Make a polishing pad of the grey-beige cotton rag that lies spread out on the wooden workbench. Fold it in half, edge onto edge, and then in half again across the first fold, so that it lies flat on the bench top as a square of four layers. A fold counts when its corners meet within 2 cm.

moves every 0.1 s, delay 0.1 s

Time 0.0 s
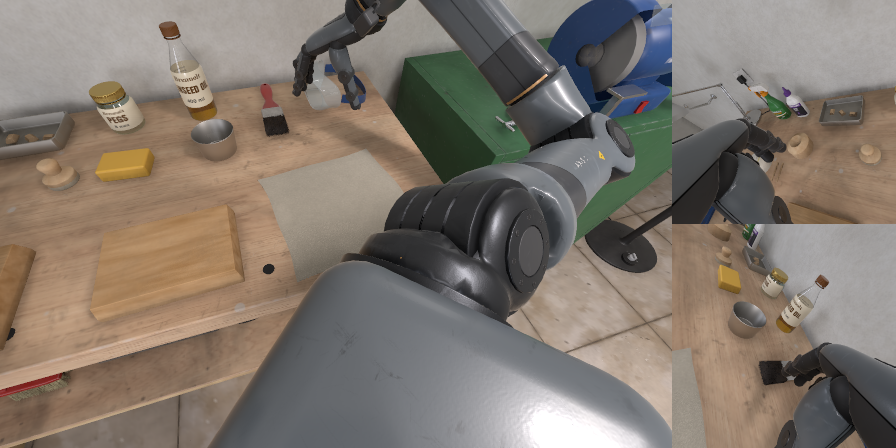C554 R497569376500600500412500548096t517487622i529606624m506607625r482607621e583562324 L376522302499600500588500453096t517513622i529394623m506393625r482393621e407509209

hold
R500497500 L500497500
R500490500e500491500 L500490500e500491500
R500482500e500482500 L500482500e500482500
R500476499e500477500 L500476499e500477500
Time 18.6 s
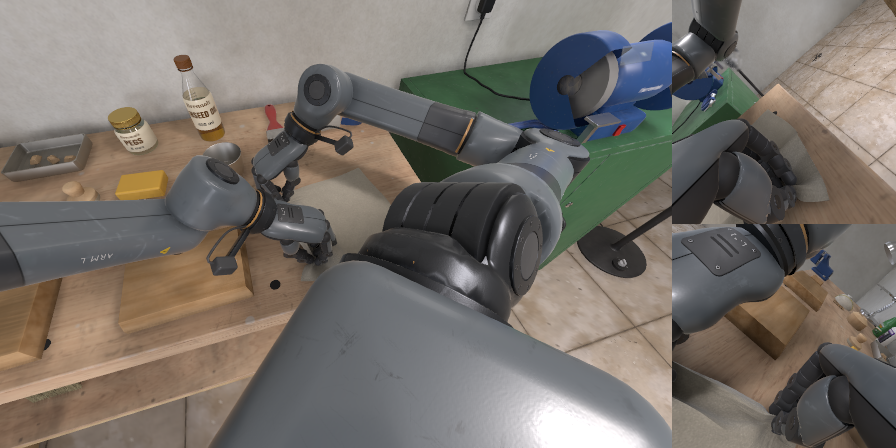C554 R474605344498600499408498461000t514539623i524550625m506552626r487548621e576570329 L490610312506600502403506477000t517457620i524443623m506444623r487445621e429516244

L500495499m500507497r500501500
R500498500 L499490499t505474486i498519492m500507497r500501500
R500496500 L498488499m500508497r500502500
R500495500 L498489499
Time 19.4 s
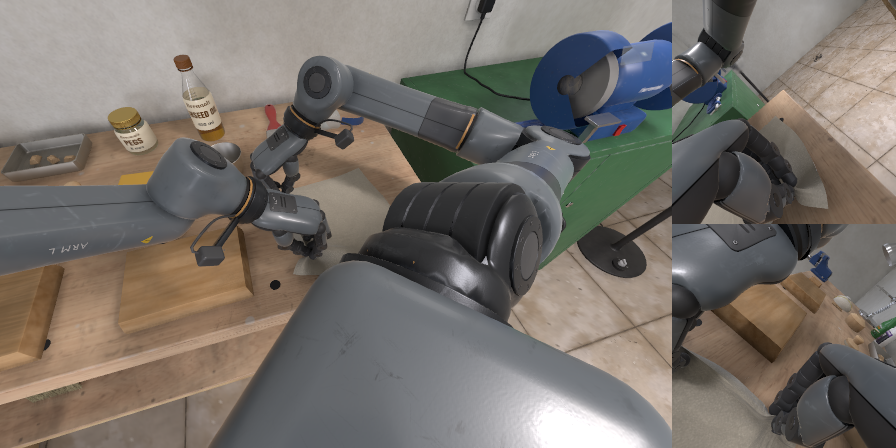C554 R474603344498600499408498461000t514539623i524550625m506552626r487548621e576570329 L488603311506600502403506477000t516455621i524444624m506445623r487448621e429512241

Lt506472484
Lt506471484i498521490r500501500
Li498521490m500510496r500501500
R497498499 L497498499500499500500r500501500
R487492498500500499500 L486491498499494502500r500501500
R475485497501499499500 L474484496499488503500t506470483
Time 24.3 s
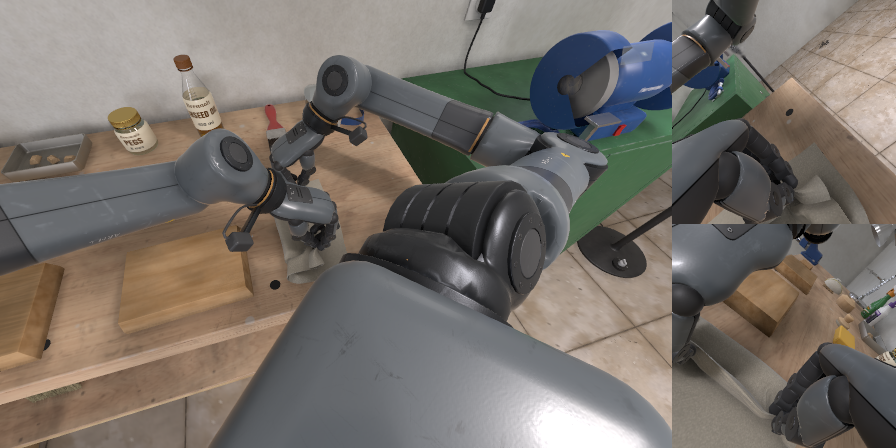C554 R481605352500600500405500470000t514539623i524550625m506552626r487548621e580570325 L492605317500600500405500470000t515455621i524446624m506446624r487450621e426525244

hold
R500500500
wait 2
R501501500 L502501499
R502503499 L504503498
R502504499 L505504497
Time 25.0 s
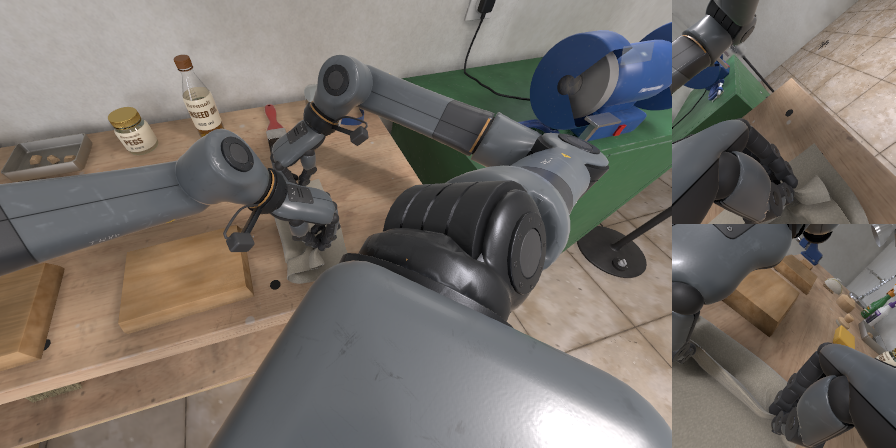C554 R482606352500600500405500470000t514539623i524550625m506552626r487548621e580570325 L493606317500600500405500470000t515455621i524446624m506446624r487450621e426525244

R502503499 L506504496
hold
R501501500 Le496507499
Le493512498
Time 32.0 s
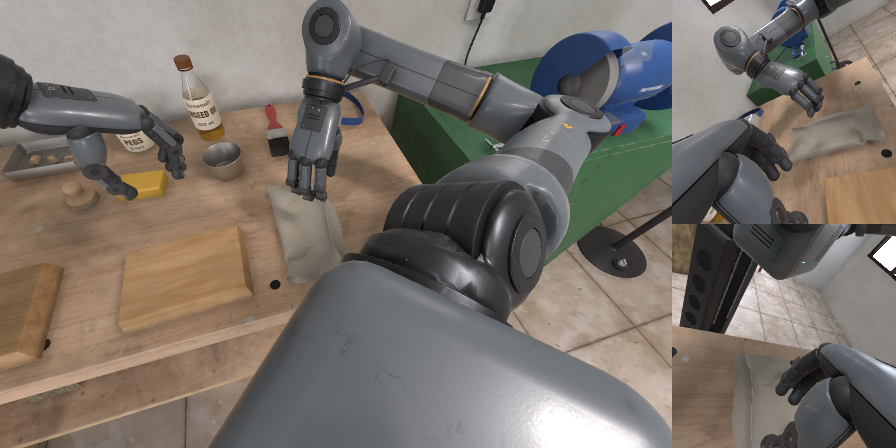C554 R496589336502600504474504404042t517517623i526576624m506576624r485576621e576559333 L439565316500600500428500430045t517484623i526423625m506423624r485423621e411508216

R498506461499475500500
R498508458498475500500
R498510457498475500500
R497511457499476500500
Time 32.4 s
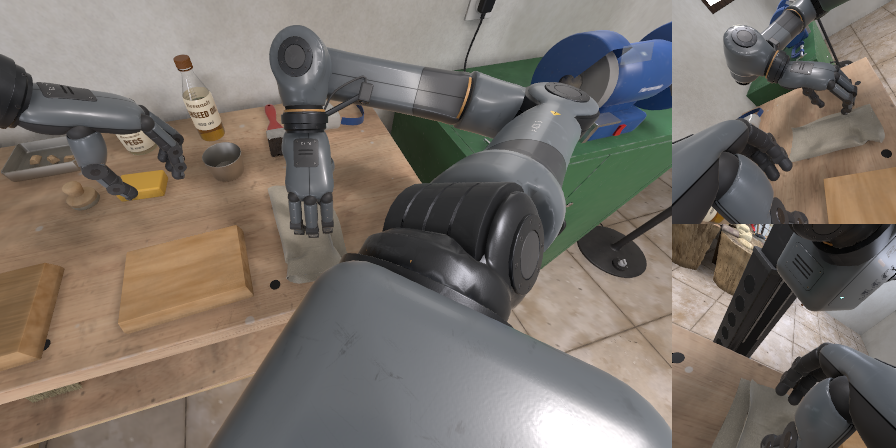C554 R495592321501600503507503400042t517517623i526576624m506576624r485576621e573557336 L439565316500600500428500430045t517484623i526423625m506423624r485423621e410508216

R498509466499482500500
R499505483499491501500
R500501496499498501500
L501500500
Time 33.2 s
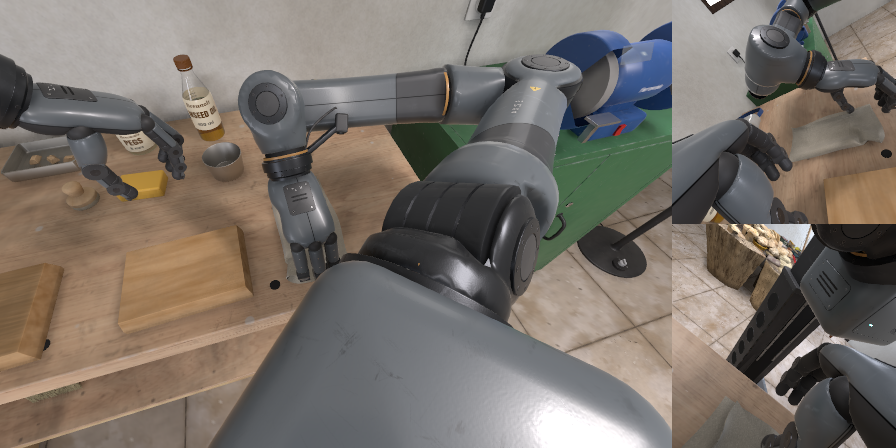C554 R494596308500600502532502405042t517517623i526576624m506576624r485576621e567551341 L439565316500600500428500430045t517484623i526423625m506423624r485423621e410508216

R502524501
R501521501
R500515501
R500510500
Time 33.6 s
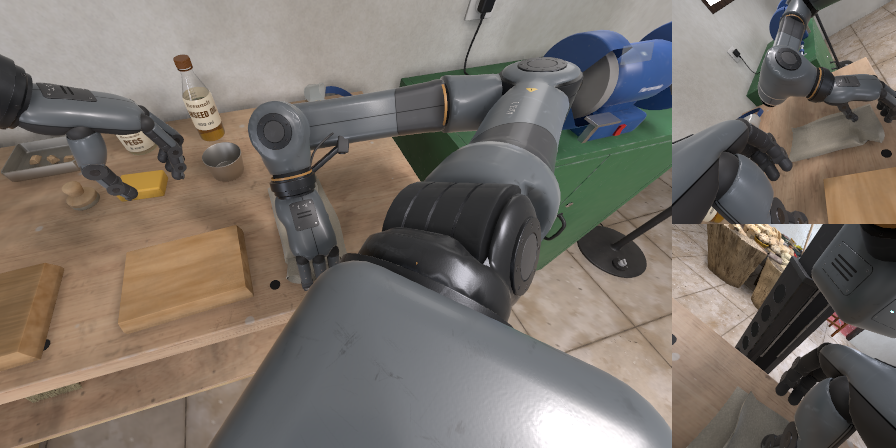C554 R495606308500600502532502405042t517517623i526576624m506576624r485576621e567552341 L439565316500600500428500430045t517484623i526423625m506423624r485423621e410508215

R500508500
R500506500
hold
hold
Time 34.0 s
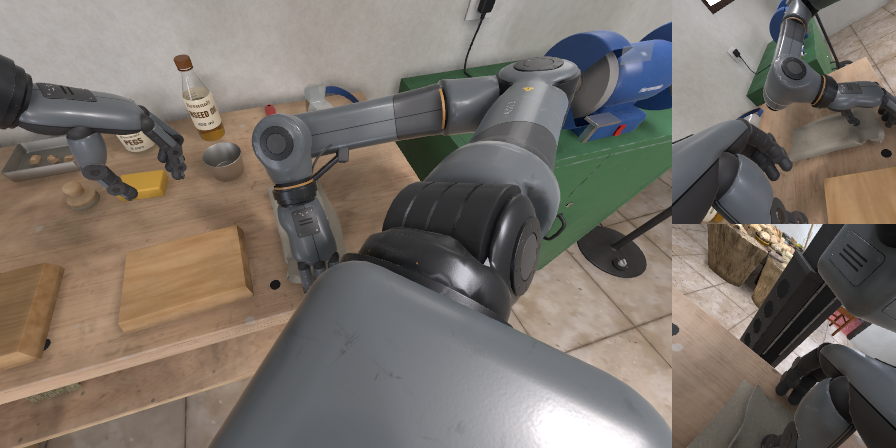C554 R495610309500600502532502405042t517517623i526576624m506576624r485576621e567552341 L439565316500600500428500430045t517484623i526423625m506423624r485423621e410508216

R500502499
R500503500
R500503500
hold
Rt500501501
Ri500501501
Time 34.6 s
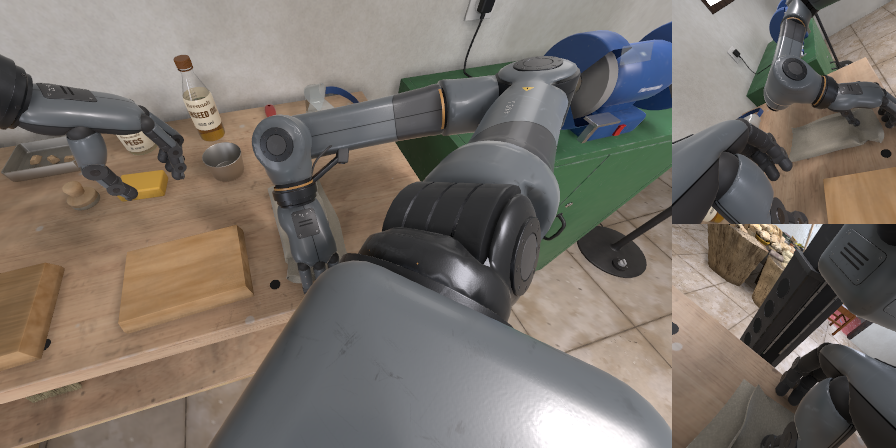C554 R495610308500600502532502405042t517517623i526576624m506576624r485576621e567552341 L439565316500600500428500430045t517484623i526423625m506423624r485423621e410508216

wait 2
Rt499504500i500498500m500498500r500497500
R500504501t500504499m500499500r501494500
R499504502t500509499i500495499m500498500r501494500
R499504503t500510498i499493499m500498500
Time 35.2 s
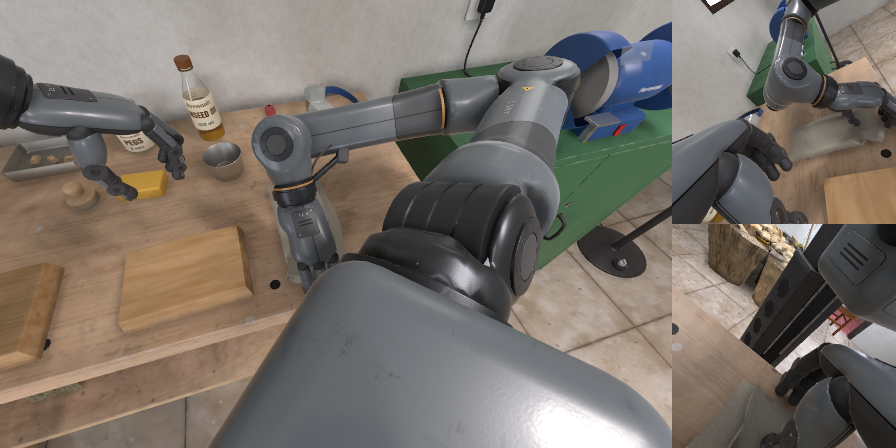C554 R495610309500600502532502405041t517518624i526575625m506575624r485573621e567551341 L439565316500600500428500430045t517484623i526423625m506423624r485423621e410508216

R499503504t500507499i500495499m500499500r500498500
R500503503499500500500t500507499i500496500m500498500r500498500
R500503502t501506499i500497500m500497500r500498500
R500503502r500498500
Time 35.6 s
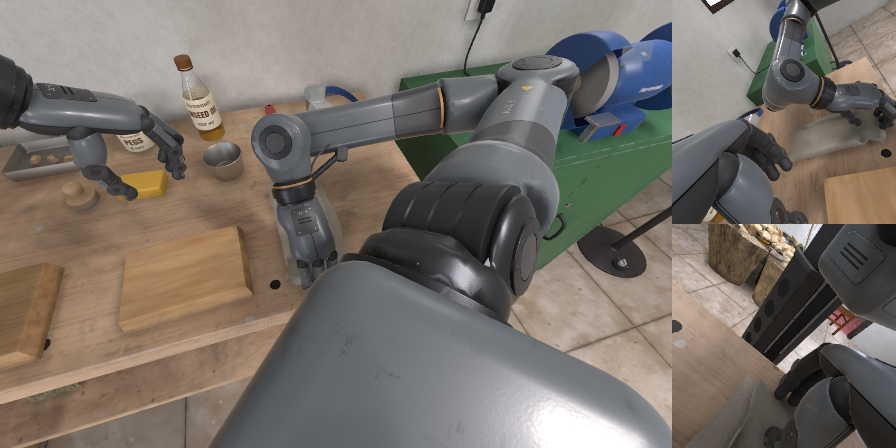C554 R494610310499600502532502405029t517526623i526569624m506574624r485569621e567552341 L439565316500600500428500430045t517484623i526423625m506423624r485423621e410508216

R499503503t501505499i500496499m500497499r500497500
R499503504t500504500
Rm500498500
R500503503t500502500i500497500m500498500r500499500
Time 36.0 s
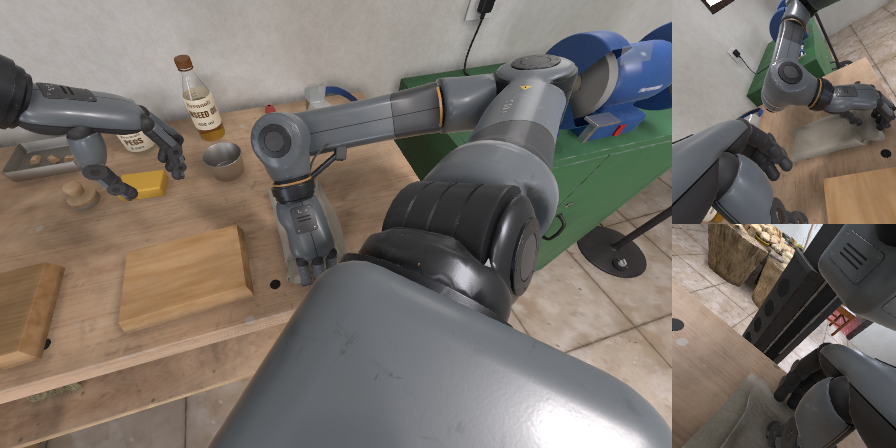C554 R494610311500600502532502405022t517530622i525567624m506571624r486566621e566551342 L439565316500600500428500430045t517484623i526423625m506423624r485423621e410508216

R500503503499500500500t500502500m500498500r500498500
R499503503i500497500m500497500
R499503503t500502500r500498500
R499503503i500497500r500498500
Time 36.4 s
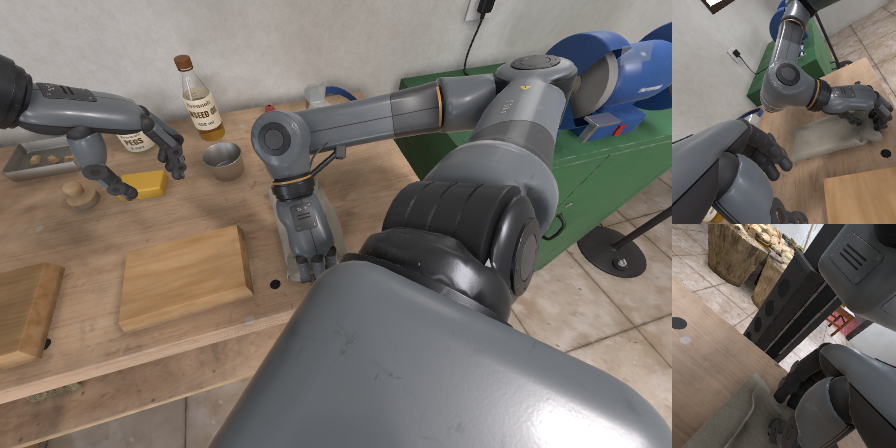C554 R494610311500600501532501405016t517533622i525564624m506568624r486564621e566551342 L439565316500600500428500430045t517484623i526423625m506423624r485423621e410508216

R500503503499501500500t500501500m500498500
Rt500501500i500498500m500498500r500498500
Rm500498500
Rt501501500i500498500m500498500r500498500
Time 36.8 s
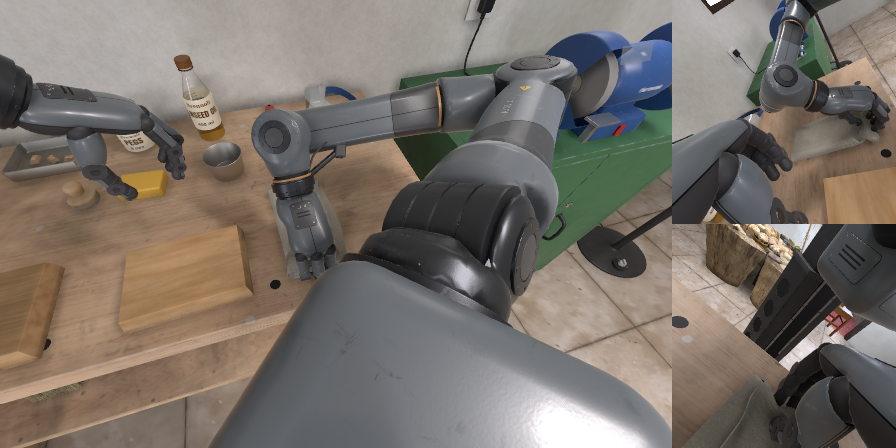C554 R494610312500600500532500405012t517536621i525563624m506566624r486562621e566552342 L439565316500600500428500430045t517484623i526423625m506423624r485423621e410508216

Ri500498500
Rt501501500i500497500
Rt500502500m500499500r500499500
Rt501504500i500496499m500498500
Rt501510497i499493498m500496499r500498500
R499503502t501511497i499492498m500496499
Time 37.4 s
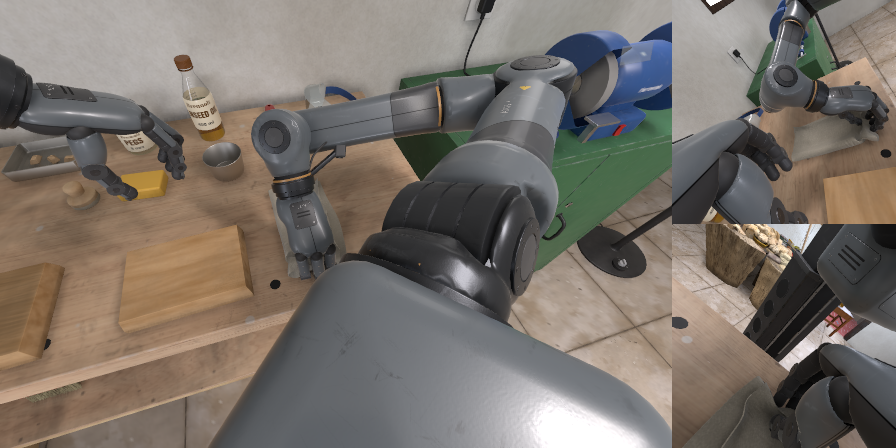C554 R494610312500600500532500405008t517537621i525560624m506563624r486560621e566552342 L439565316500600500428500430045t517484623i526423625m506423624r485423621e410508216

Rt501510497m500496499r500498500
R499502502i499493498r500498500
Rt501507498m500496499r500498500
Rt501508498i499492498
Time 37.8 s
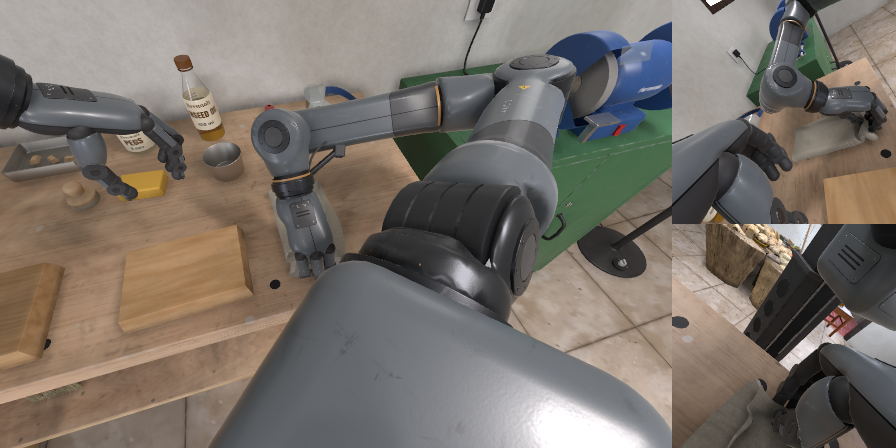C554 R493610312500600500532500405001t518542620i525559624m506562624r486558621e566551342 L439565316500600500428500430045t517484623i526423625m506423624r485423621e410508216

Rt501508497r500499500
Rm500495499r500498500
R499503502t501509497i499491497
Rm500495498
Rm500495498r500499500
Rt501514495i499488496m500494498
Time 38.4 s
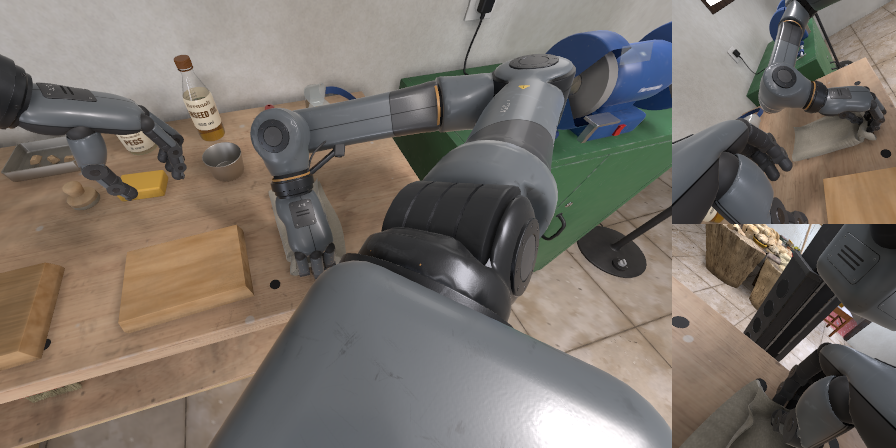C554 R493610312500600500532500405001t518542621i525559624m506561624r487555621e566551342 L439565316500600500428500430045t517484623i526423625m506423624r485423621e410508216

R500501501t503524488i498481493m500490496
R500499501t504527485i498479491m500489495r500499500
R500495501t504528484i498478490m500488494r500498500
R500490500t504529484m500488495
R500487500
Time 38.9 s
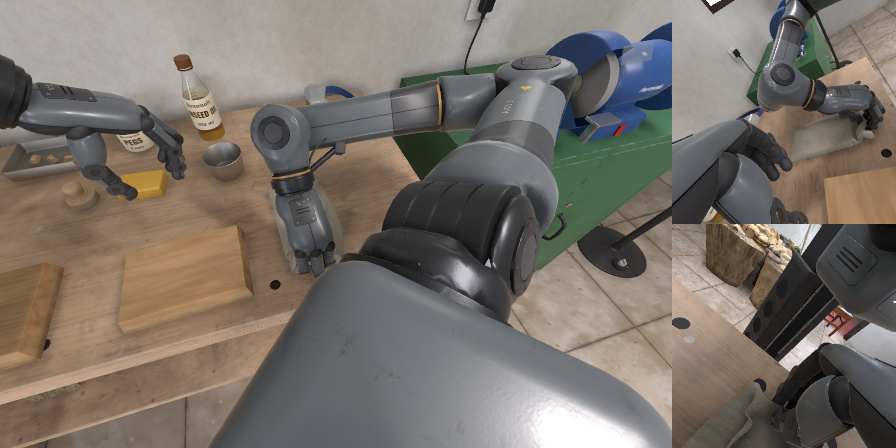C554 R493608313500600500531500405000t518543621i524558625m506560624r487554621e566551341 L439565316500600500428500430045t517484623i526423625m506423624r485423621e410508215

R499485501m500487495
R499484502t504529484i498478490r500499500
R499484502
R499490501m500487494
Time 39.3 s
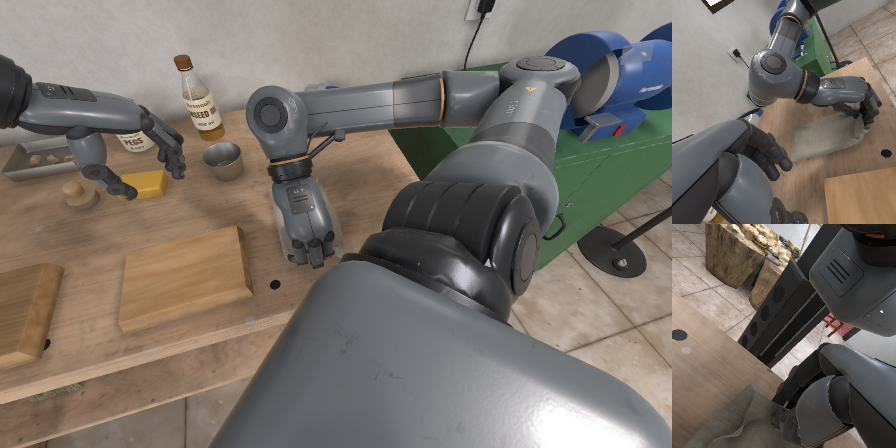C554 R493601313499600500532500405000t518543621i524558625m506560625r487552621e567552341 L439565316500600500428500430045t517484623i526423625m506423624r485423621e411508215

Ri498477490
R500500500
hold
Rt504530483r500499500
R499499503
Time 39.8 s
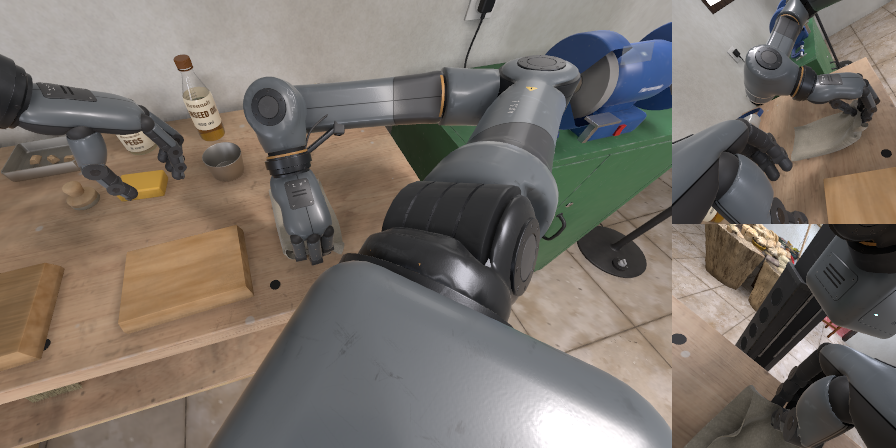C554 R493600313500600500532500405000t518542621i524558625m506560625r487552621e566551341 L439565316500600500428500430045t517484623i526423625m506423624r485423621e410508215

R495494515500501499500
R491489528500502499500
R489490536500503500500
R488495538500503500500
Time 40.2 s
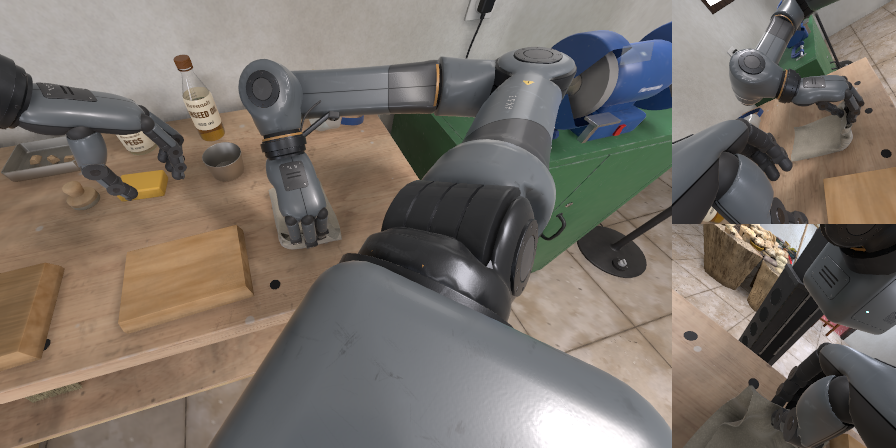C554 R490597321500600500530500404000t518543621i524557625m506560625r487551621e565550343 L439565316500600500428500430045t517484623i526423625m506423624r485423621e410508216

R489500537e485481508
R489503535e485475507
R490507530e484476506
R492510524
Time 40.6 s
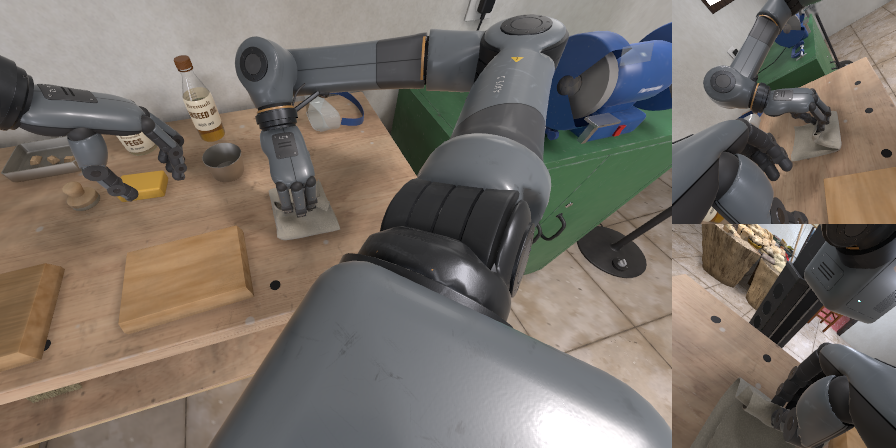C554 R485597337500600499528499404000t518543621i524557625m506560625r487551621e559541346 L439565316500600500428500430045t517484623i526423625m506423624r485423621e410507216

R494514520
R497517515501500500500
R498511509e493498503
Re498498501
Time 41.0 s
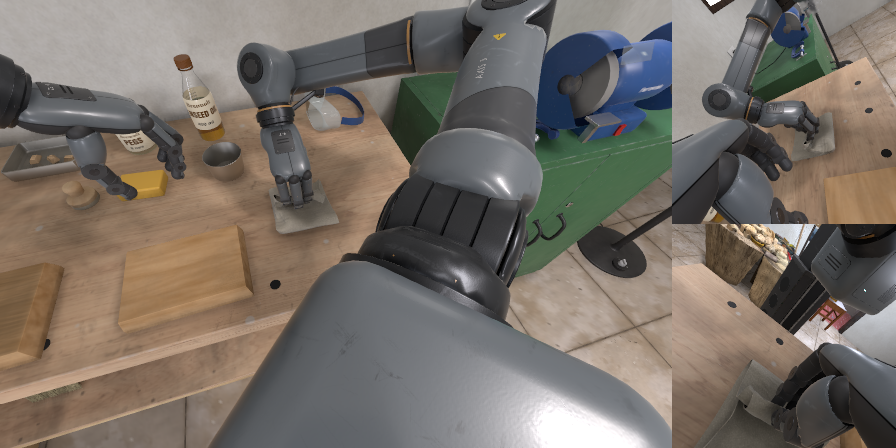C554 R483603345501600500528499404000t518543621i524557625m506560625r487551621e552535348 L439565316500600500428500430045t517484623i526423625m506423624r485423621e411508215

hold
hold
hold
hold
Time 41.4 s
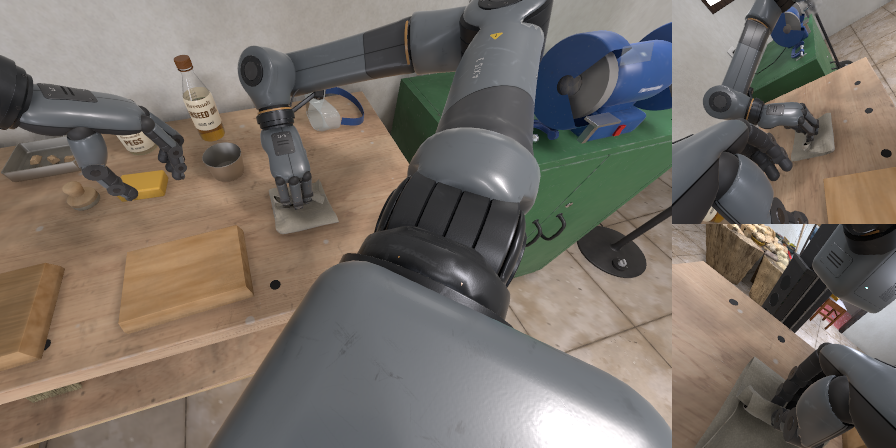C554 R483604345500600500528500404000t518543621i524557625m506560625r487551621e552535348 L439565316500600500428500430045t517484623i526423625m506423624r485423621e410508216

R499502505
R498504509
R497504511
R497504511t504530484
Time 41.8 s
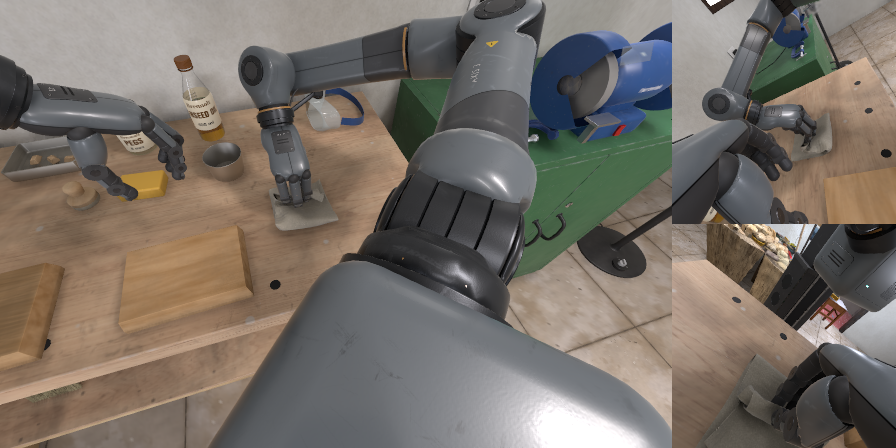C554 R482605348500600500528500404000t518543621i524557625m506560625r487551621e552540349 L439565316500600500428500430045t517484623i526423625m506423624r485423621e410508216

R498502507t503519491i499486494m500493496r500505500
R499500504t500497499i500502498m500504498r499515501
R500500502501500501500t499481502i501513500m500511500r498519501
R499500502t499477502i501515500m500512500r499512499
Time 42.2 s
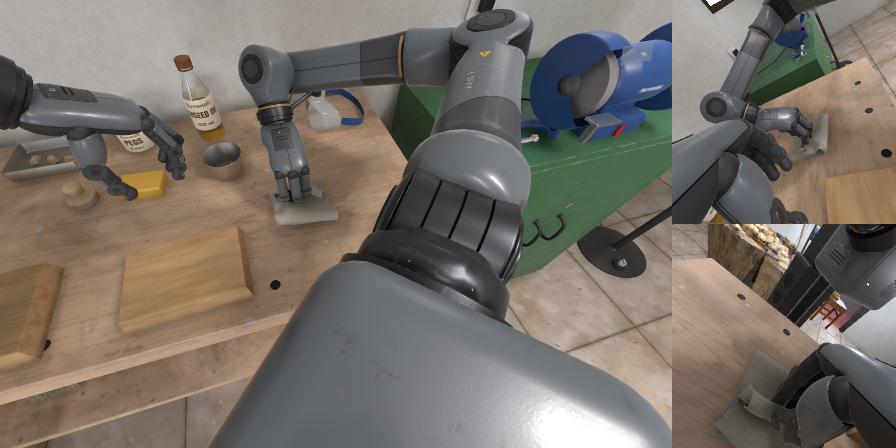C554 R482606350500600500528500404007t517539621i525561624m506564624r486564622e551542349 L439565316500600500428500430045t517484623i526423625m506423624r485423621e410508216

R499499502t499480503i501513501r499508499
R499499502t500492501i500505500m500503500
R499500502
R499500502t500501500i500499500
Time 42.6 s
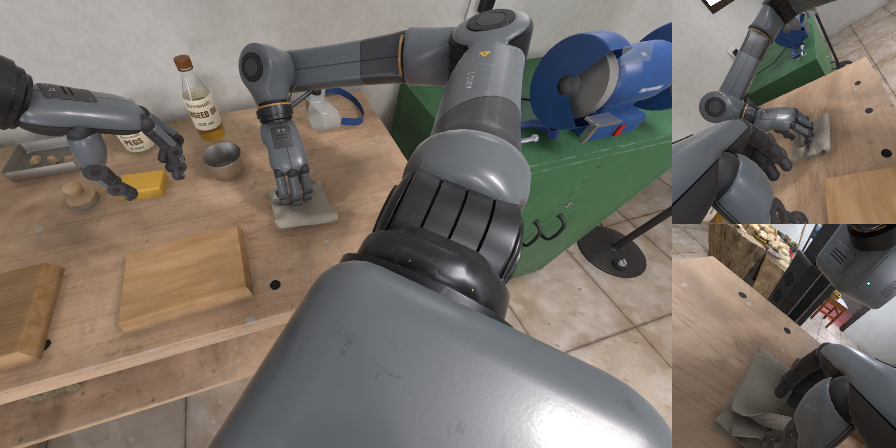C554 R481605351500600500528500404035t517520624i526573625m506572625r485572621e551542349 L439565316500600500428500430045t517484623i526423625m506423624r485423621e410508215

hold
hold
hold
R499499506501500500500
R497498512502500500500
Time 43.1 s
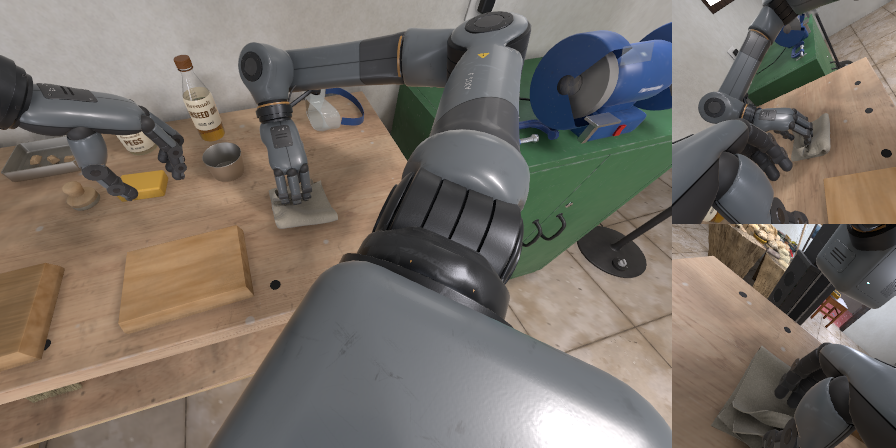C554 R481605352500600501528501404034t517521624i526572625m506572625r485572621e550543350 L439565316500600500428500430045t517484623i526423625m506423624r485423621e410508216

R496498514503500500500
R496500513503500501500
R497500511503500501500
R497499509503500501500
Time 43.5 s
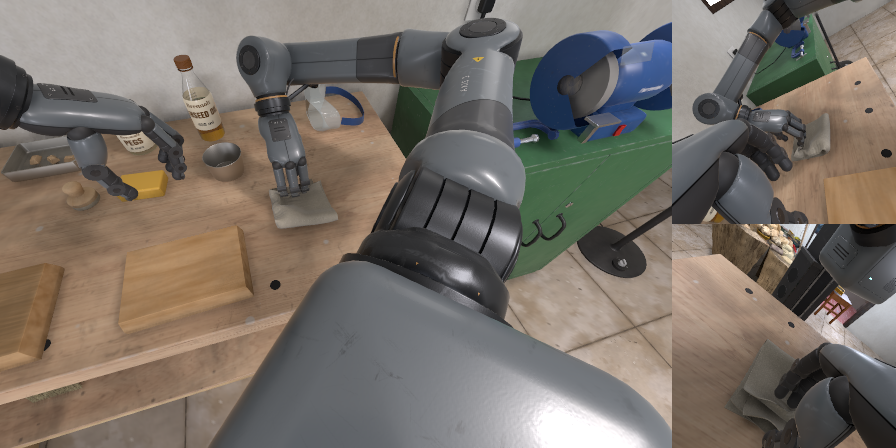C554 R479605358499600504528504404034t517521624i526572625m506572625r485572621e549545350 L439565316500600500428500430045t517484623i526423625m506423624r485423621e410508215

R498499506
R499500502501500500500
hold
hold
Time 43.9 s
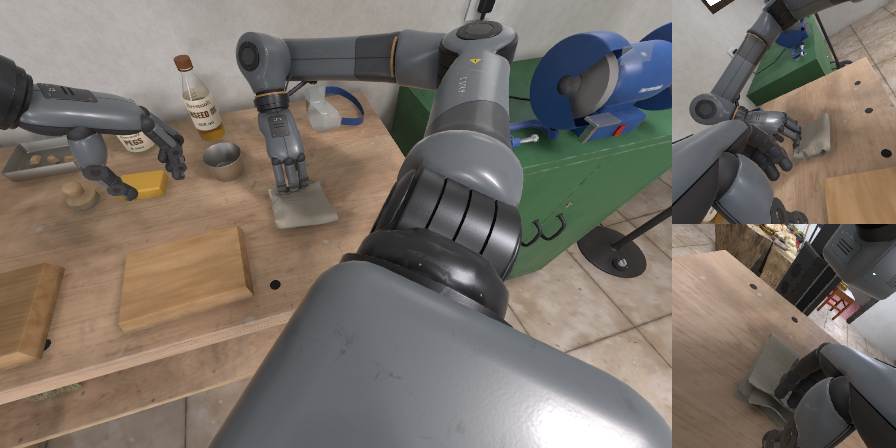C554 R479605360498600507528507404034t517521624i526572625m506572625r485572621e548545351 L439565316500600500428500430045t517484623i526423625m506423624r485423621e410508215

R500502501
R499504503501500500500
R499504504
R499504504501500501500
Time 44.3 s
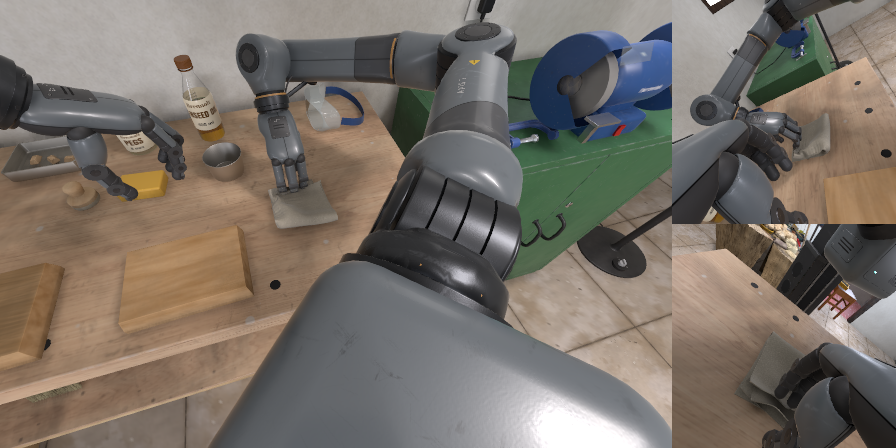C554 R478606361498600508528508404034t517521624i526572625m506572625r485572621e548547351 L439565316500600500428500430045t517484623i526423625m506423624r485423621e410508216

hold
R500499500501501500500t500498500i500502500m500502500r500503500
R500490500500507500500t500495500i500505500m500505500r500505500
R500483500500515500500t500498500i500502500m500502500r500502500
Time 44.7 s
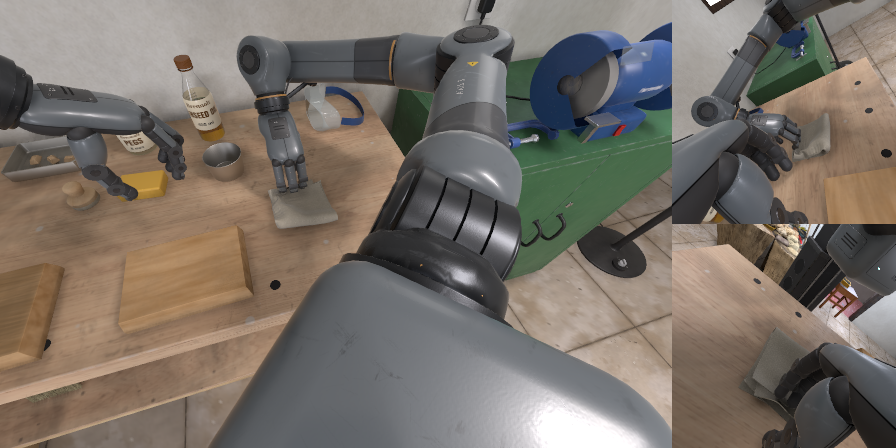C554 R478607362498600508527509404035t517521624i526572625m506572625r485572621e548546351 L439565316500600500428500430045t517484623i526423625m506423624r485423621e410508215

R500483500500521501500t500494500i501506500m500506500r499506500
R500487499499523501500t500492500i501508500m500508500r499508500
R499493498499522501500m500507500e510478491
R498496499499520501500e514505494
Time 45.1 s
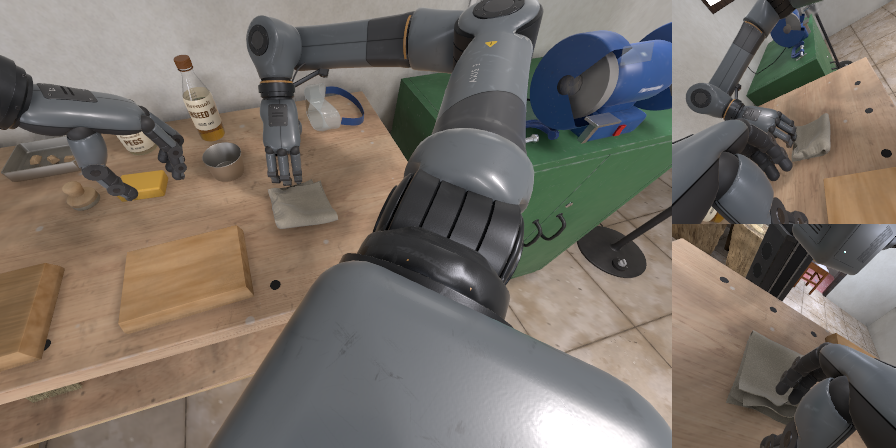C554 R478600362500600508496508400051t517513624i527581625m506581625r484581621e552534347 L439565316500600500428500430045t517484623i526423625m506423624r485423621e410508216

R498498499499521500500i500501500e518520495
R499498500499523500500
R499497499499524501500
R499497498499525501500
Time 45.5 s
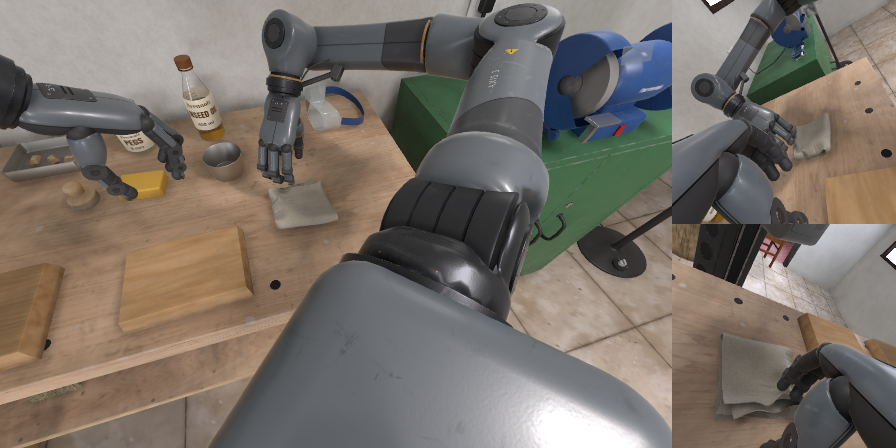C554 R478599361501600507468507405056t516510624i527583625m506583625r484583621e558541346 L439565316500600500428500430045t517484623i526423625m506423624r485423621e410508215

R499498498500525501500
R499499498500525501500
R499500499499525501500
R498500499499524501500
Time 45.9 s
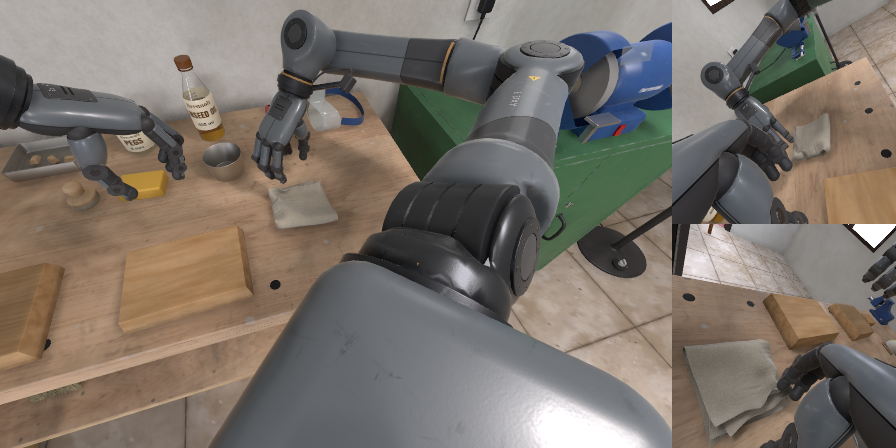C554 R477598361502600505435505424056t516510624i527583625m506583625r484583621e566548341 L439565316500600500428500430045t517484623i526423625m506423624r485423621e410508216

R498500498499524501500
R499501498499524501500
R499502498499525501500
R499503498499525501500
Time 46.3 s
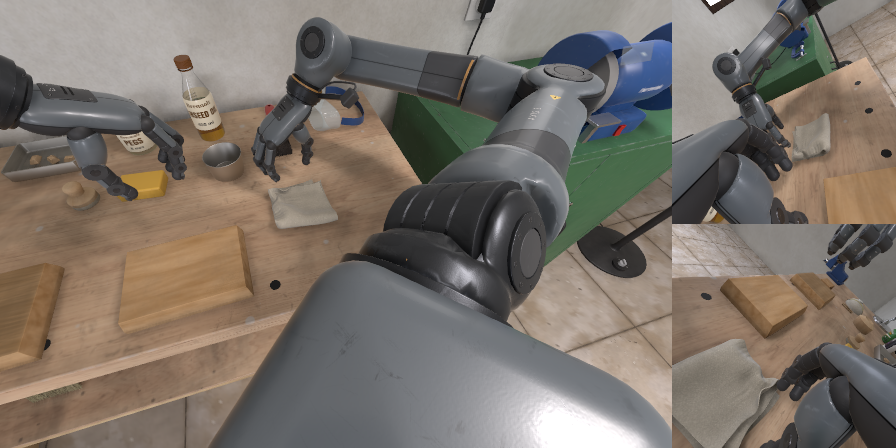C554 R477598360502600503412503452056t516510624i527583625m506583625r484583621e573553336 L439565316500600500428500430045t517484623i526423625m506423624r485423621e410508216

R499503498499524501500
R498503498499524500500
R499503498499519500500
R499501499500510501500
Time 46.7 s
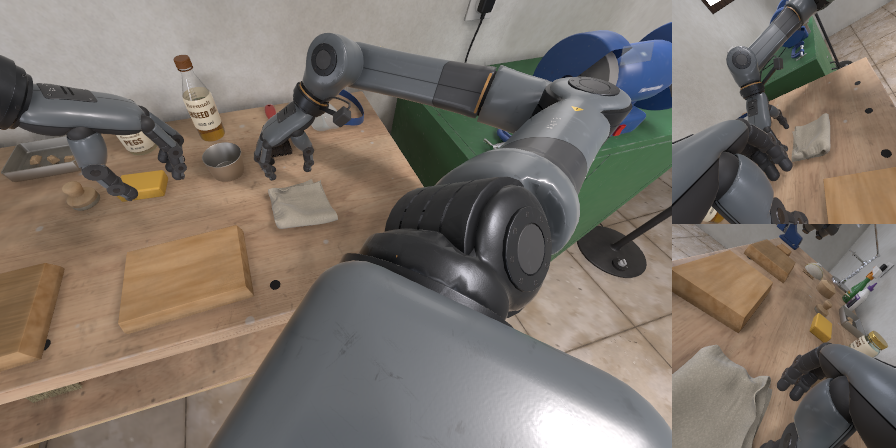C554 R476600360502600501401502487056t516510624i527583625m506583625r484583621e578553331 L439565316500600500428500430045t517484623i526423625m506423624r485423621e410508216

hold
R500500500
hold
hold
